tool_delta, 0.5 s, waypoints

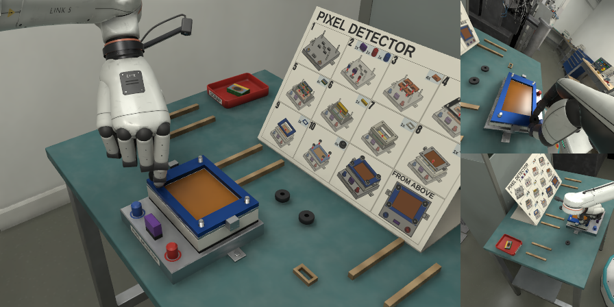R -136 518 662, 0 100 0, 26 0 -96, 10, tips 21 44 176, 22 87 178, 9 63 89, -14 61 79, -31 59 72. Base. Camera 611, -1 59 81, 100 2 0

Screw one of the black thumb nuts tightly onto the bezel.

R501500499500500497503t500497500i500502500m500500500r500500499l501499501 B500500500
